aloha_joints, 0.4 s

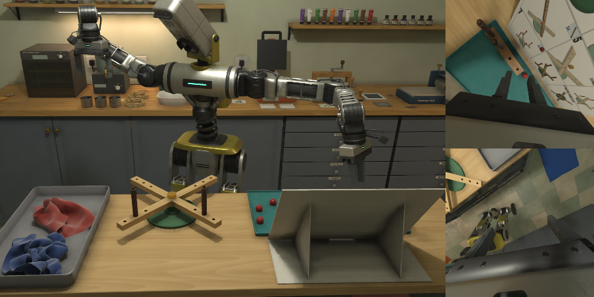R joints 15 112 27 115 -49 115 -143, 251 -353 408, 0 0 -100, 0 -100 0, 110. L joints 81 88 -77 83 -102 85 -126, 389 610 179, 12 21 -97, 86 -51 0, 33. Torso joints 470. Base. Camera 1553 485 761, -88 -23 -40, -26 97 1
[1.414, 1.538, -1.349, 1.443, -1.781, 1.489, -2.199, 0.30, 0.260, 1.962, 0.463, 2.004, -0.853, 1.999, -2.503, 1.00, 0.470, 0.000, 0.000, 0.000]

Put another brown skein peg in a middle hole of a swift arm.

[1.354, 1.547, -1.360, 1.180, -1.738, 1.372, -2.416, 0.30, 0.260, 1.962, 0.463, 2.004, -0.853, 1.999, -2.503, 1.00, 0.470, 0.000, 0.000, 0.000]
